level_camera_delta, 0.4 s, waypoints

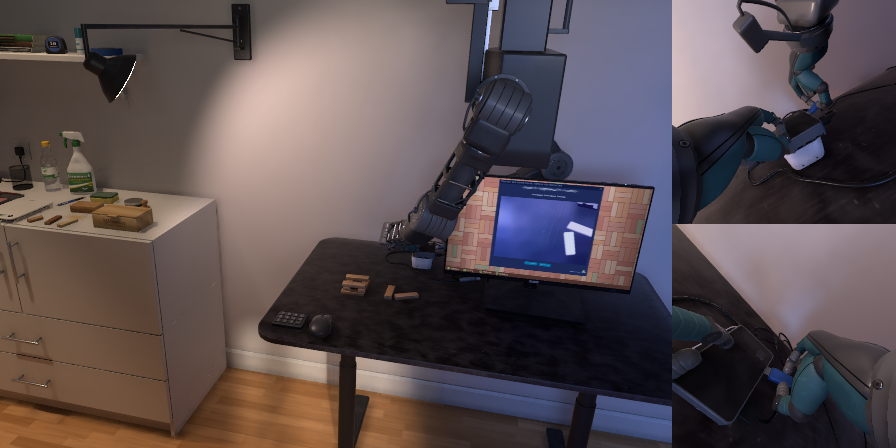R 409 760 1785, 16 99 -1, 9 -1 100, 6, tips 18 32 107, 19 60 107, 7 46 63, -10 43 55. L 281 767 1725, 27 92 30, -27 37 -89, 0, tips 33 -78 95, 29 -111 121, 5 -40 64, -10 -38 59. Base. Camera 820, 1 35 94, 100 -2 0

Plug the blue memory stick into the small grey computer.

R495507496501508511494t501504498i501492495m500500500r500500500 L500508497497500502500t500500500i497514504m500500500r500501500
